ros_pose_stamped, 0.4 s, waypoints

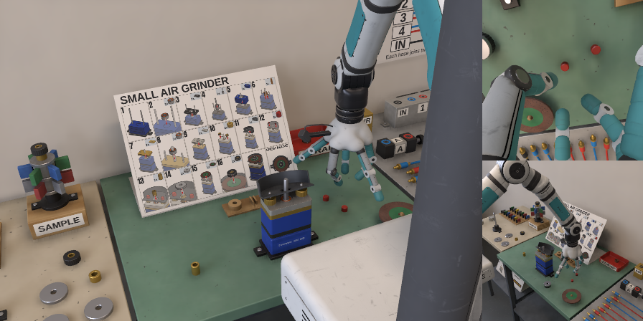R 574 -146 103, 0 1 -100, 38 -93 -1, 40, tips 0 -22 147, 113 -37 129, 18 25 147, -18 25 147, -113 -37 129. Base. Camera -272 417 775, 80 -29 -53, -37 -93 -5
pose: {position: {x: 0.5742, y: -0.1456, z: 0.1035}, orientation: {x: -0.981, y: -0.193, z: 0.000, w: 0.004}}
gripper: {position: 0.0400}
thumb: {thumb_x: 0.0000, thumb_y: -0.0223, thumb_z: 0.1468}
index: {index_x: 0.1130, index_y: -0.0368, index_z: 0.1290}
middle: {middle_x: 0.0185, middle_y: 0.0247, middle_z: 0.1470}
ring: {ring_x: -0.0183, ring_y: 0.0249, ring_z: 0.1467}
little: {little_x: -0.1128, little_y: -0.0366, little_z: 0.1291}
base: {forward: 0.0000, left: 0.0000, turn_left: 0.000}

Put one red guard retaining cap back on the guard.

pose: {position: {x: 0.5749, y: -0.1538, z: 0.0414}, orientation: {x: -0.997, y: -0.078, z: 0.001, w: 0.002}}
gripper: {position: 0.0229}
thumb: {thumb_x: 0.0000, thumb_y: -0.0226, thumb_z: 0.1465}
index: {index_x: 0.1129, index_y: -0.0358, index_z: 0.1291}
middle: {middle_x: 0.0132, middle_y: 0.0182, middle_z: 0.1470}
ring: {ring_x: -0.0140, ring_y: 0.0184, ring_z: 0.1467}
little: {little_x: -0.1119, little_y: -0.0366, little_z: 0.1291}
